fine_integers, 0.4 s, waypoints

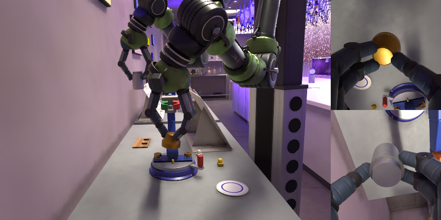R 536 132 386, -3 -2 -100, -92 39 2, 28, tips 0 -23 145, 12 23 146, -12 21 146. L 518 468 275, 0 -1 -100, 80 -60 1, 13, tips 0 14 144, 12 -18 146, -12 -14 146. Base. Camera 654 963 415, -24 -95 -18, -97 25 -4
53636,13205,38554,17160,-25878,-51,2782,0,-2305,14455,1152,2267,14592,-1151,2106,14578,51830,46828,27451,28061,13939,-73,1331,0,1446,14423,1151,-1780,14642,-1152,-1412,14586,0,0,0

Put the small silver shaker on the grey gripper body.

51669,24341,39496,18999,-24558,-2,1332,0,150,13522,1151,-145,13633,-1151,-35,13716,51393,47405,27533,27947,14251,-133,0,0,-754,13423,1152,804,13356,-1151,612,13649,9,-11,0
